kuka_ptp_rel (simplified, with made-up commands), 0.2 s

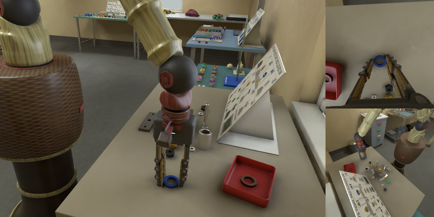R joints 40 40 31 71 0 39 -113, 544 -422 821, 0 0 -100, -96 28 0, 40. Torso joints 256. Base. Camera 495 -913 1263, 4 89 -44, 100 -3 3

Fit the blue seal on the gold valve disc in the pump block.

PTP_REL {A1 -0.90, A2 -1.05, A3 -0.21, A4 0.54, A5 -0.03, A6 0.70, A7 0.93}
GRIP(29.6)
